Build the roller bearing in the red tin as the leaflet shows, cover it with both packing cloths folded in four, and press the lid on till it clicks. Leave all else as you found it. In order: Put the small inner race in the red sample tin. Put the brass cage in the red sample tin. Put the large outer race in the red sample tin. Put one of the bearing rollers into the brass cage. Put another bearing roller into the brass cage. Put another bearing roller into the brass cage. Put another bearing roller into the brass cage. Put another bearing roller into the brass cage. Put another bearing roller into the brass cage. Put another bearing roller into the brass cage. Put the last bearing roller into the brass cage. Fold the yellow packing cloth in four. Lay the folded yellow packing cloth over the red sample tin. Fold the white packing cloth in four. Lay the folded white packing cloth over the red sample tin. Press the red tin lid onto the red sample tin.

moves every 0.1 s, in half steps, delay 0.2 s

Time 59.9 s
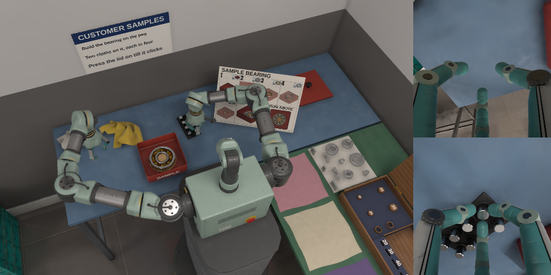C558 R489884504500600500425500434022t500481646i516509646m483510646e558808495 L379851451500600500589500546045t500530647i527485646m474485647e380795381

Rt500502499i498499499m502498499
Rt500504499i495497498m506497498
Rt500506498i492496496m508495496
Rt500505498
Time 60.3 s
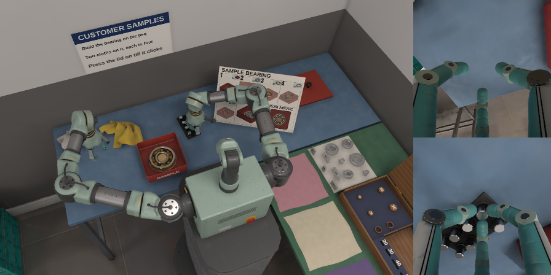C558 R489884504500600500425500434015t500484645i513507645m486508645e558808495 L379851451500600500589500546045t500530647i527485646m474485647e380795381

Rt500505498i493496497m507496497
hold
hold
hold
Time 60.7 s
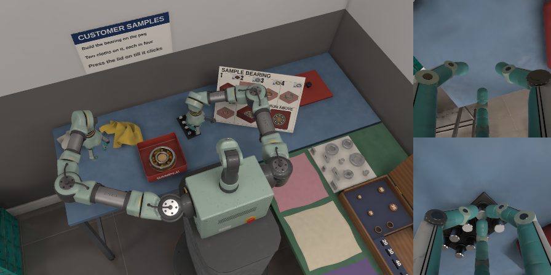C558 R489884504500600500425500434013t500485645i512507645m487507644e558808495 L379851451500600500589500546045t500530647i527485646m474485647e380795381

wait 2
R503492499
R501484498
R501470498
R501456496
R500440494i495498498
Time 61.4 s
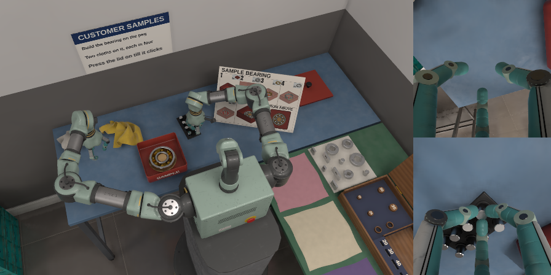C558 R489883504500600500425500434013t500485645i512506645m487507645e558808495 L379851451500600500589501546045t500530647i527485646m474485647e380795381

R495430490t500502500i497499499m503499499
R503500499t500496504i504503505m495503505
Rt500498504i503502505m497502505
Rt500500502i501501503m498501503
